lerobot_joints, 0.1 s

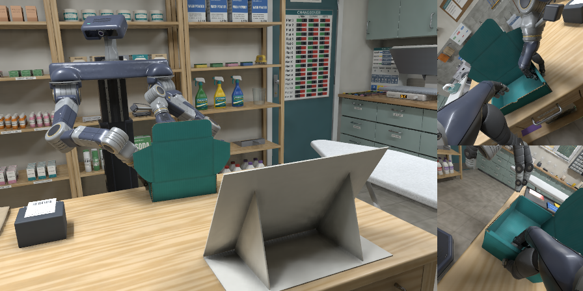R joints 3 67 -57 41 88 -83 -59, 545 33 889, -21 0 -98, -1 100 0, 3, tips 16 36 124, 20 55 125, 4 54 125, -12 54 120, -27 52 108. L joints 37 54 -70 128 24 -112 56, 424 134 995, 6 7 -100, -100 -5 -7, 96, tips 16 15 121, 21 -109 122, 3 -110 123, -12 -108 120, -28 -106 101. Torso joints 578. Base. Camera 1774 -190 1347, -90 36 -25, 38 92 -3
{"right_j1.pos": 3.4, "right_j2.pos": 66.5, "right_j3.pos": -56.9, "right_j4.pos": 41.1, "right_j5.pos": 87.8, "right_j6.pos": -82.6, "right_j7.pos": -58.8, "right_grip.pos": 3, "right_thumb_x.pos": 16.5, "right_thumb_y.pos": 36.4, "right_thumb_z.pos": 123.6, "right_index_x.pos": 19.7, "right_index_y.pos": 55.2, "right_index_z.pos": 125.2, "right_middle_x.pos": 4.5, "right_middle_y.pos": 54.0, "right_middle_z.pos": 125.5, "right_ring_x.pos": -11.9, "right_ring_y.pos": 53.7, "right_ring_z.pos": 120.5, "right_little_x.pos": -26.7, "right_little_y.pos": 51.6, "right_little_z.pos": 108.5, "left_j1.pos": 37.0, "left_j2.pos": 54.3, "left_j3.pos": -70.3, "left_j4.pos": 127.6, "left_j5.pos": 23.8, "left_j6.pos": -112.3, "left_j7.pos": 56.3, "left_grip.pos": 100, "left_thumb_x.pos": 15.6, "left_thumb_y.pos": 15.0, "left_thumb_z.pos": 121.4, "left_index_x.pos": 21.1, "left_index_y.pos": -109.1, "left_index_z.pos": 122.2, "left_middle_x.pos": 3.5, "left_middle_y.pos": -109.7, "left_middle_z.pos": 122.6, "left_ring_x.pos": -12.4, "left_ring_y.pos": -108.4, "left_ring_z.pos": 119.6, "left_little_x.pos": -27.7, "left_little_y.pos": -106.3, "left_little_z.pos": 100.9, "t1.pos": 577.7, "forward.pos": 0.0, "left.pos": 0.0, "turn_left.pos": 0.0}

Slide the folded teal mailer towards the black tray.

{"right_j1.pos": -1.4, "right_j2.pos": 68.5, "right_j3.pos": -56.2, "right_j4.pos": 34.1, "right_j5.pos": 88.4, "right_j6.pos": -81.0, "right_j7.pos": -60.9, "right_grip.pos": 0, "right_thumb_x.pos": 17.9, "right_thumb_y.pos": 64.4, "right_thumb_z.pos": 110.5, "right_index_x.pos": 19.6, "right_index_y.pos": 38.4, "right_index_z.pos": 118.0, "right_middle_x.pos": 4.8, "right_middle_y.pos": 44.8, "right_middle_z.pos": 121.2, "right_ring_x.pos": -11.8, "right_ring_y.pos": 53.1, "right_ring_z.pos": 120.2, "right_little_x.pos": -26.7, "right_little_y.pos": 51.4, "right_little_z.pos": 108.6, "left_j1.pos": 47.3, "left_j2.pos": 54.7, "left_j3.pos": -70.8, "left_j4.pos": 126.0, "left_j5.pos": 26.3, "left_j6.pos": -107.3, "left_j7.pos": 47.9, "left_grip.pos": 100, "left_thumb_x.pos": 15.4, "left_thumb_y.pos": 28.2, "left_thumb_z.pos": 113.7, "left_index_x.pos": 21.1, "left_index_y.pos": -119.0, "left_index_z.pos": 115.4, "left_middle_x.pos": 4.0, "left_middle_y.pos": -120.8, "left_middle_z.pos": 115.5, "left_ring_x.pos": -12.4, "left_ring_y.pos": -119.6, "left_ring_z.pos": 113.0, "left_little_x.pos": -28.0, "left_little_y.pos": -115.8, "left_little_z.pos": 93.3, "t1.pos": 577.5, "forward.pos": 0.1, "left.pos": 0.1, "turn_left.pos": 0.0}
